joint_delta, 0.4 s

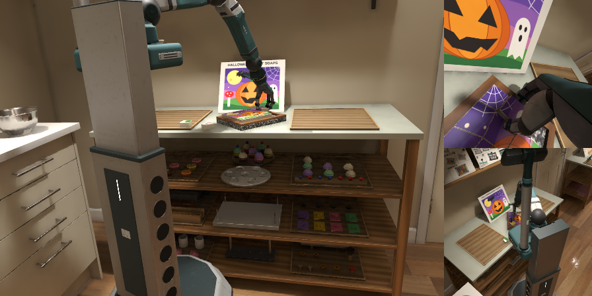R joints 14 71 80 3 11, 657 -128 55, -15 16 -98, 90 -38 -20, 40, tips 15 18 124, 21 72 126, 4 73 125. Torso joints 876. Base. Camera -831 -954 402, 77 56 -31, 57 -82 -6

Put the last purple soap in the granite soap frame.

R500505491511500513t500493500i500509500m500508500 B500500500
